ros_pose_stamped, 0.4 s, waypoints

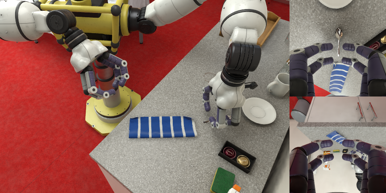R 586 295 150, 33 59 -74, -87 49 0, 31, tips 29 -28 211, 29 28 210, -29 29 211, -29 -28 211. L 586 734 46, 0 0 -100, 96 27 0, 31, tips 30 28 211, 29 -29 211, -29 -28 211, -29 28 211. Camera 1116 509 826, -60 -10 -79, -14 99 -2
right_pose: {position: {x: 0.5861, y: 0.2948, z: 0.1496}, orientation: {x: -0.471, y: 0.805, z: 0.183, w: 0.312}}
right_gripper: {position: 0.0308}
right_thumb: {thumb_x: 0.0294, thumb_y: -0.0285, thumb_z: 0.2107}
right_index: {index_x: 0.0295, index_y: 0.0279, index_z: 0.2103}
right_middle: {middle_x: -0.0295, middle_y: 0.0286, middle_z: 0.2106}
right_ring: {ring_x: -0.0295, ring_y: -0.0282, ring_z: 0.2105}
left_pose: {position: {x: 0.5861, y: 0.7342, z: 0.0463}, orientation: {x: 0.605, y: 0.797, z: -0.001, w: 0.001}}
left_gripper: {position: 0.0311}
left_thumb: {thumb_x: 0.0299, thumb_y: 0.0282, thumb_z: 0.2108}
left_index: {index_x: 0.0295, index_y: -0.0285, index_z: 0.2105}
left_middle: {middle_x: -0.0295, middle_y: -0.0283, middle_z: 0.2105}
left_ring: {ring_x: -0.0295, ring_y: 0.0278, ring_z: 0.2107}

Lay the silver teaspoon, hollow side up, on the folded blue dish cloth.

right_pose: {position: {x: 0.5860, y: 0.2948, z: 0.1498}, orientation: {x: -0.471, y: 0.805, z: 0.183, w: 0.311}}
right_gripper: {position: 0.0305}
right_thumb: {thumb_x: 0.0294, thumb_y: -0.0280, thumb_z: 0.2107}
right_index: {index_x: 0.0295, index_y: 0.0278, index_z: 0.2103}
right_middle: {middle_x: -0.0295, middle_y: 0.0287, middle_z: 0.2105}
right_ring: {ring_x: -0.0295, ring_y: -0.0276, ring_z: 0.2100}
left_pose: {position: {x: 0.5867, y: 0.7344, z: -0.0068}, orientation: {x: 0.605, y: 0.796, z: 0.001, w: 0.000}}
left_gripper: {position: 0.0316}
left_thumb: {thumb_x: 0.0300, thumb_y: 0.0282, thumb_z: 0.2107}
left_index: {index_x: 0.0295, index_y: -0.0284, index_z: 0.2107}
left_middle: {middle_x: -0.0295, middle_y: -0.0277, middle_z: 0.2103}
left_ring: {ring_x: -0.0295, ring_y: 0.0278, ring_z: 0.2106}
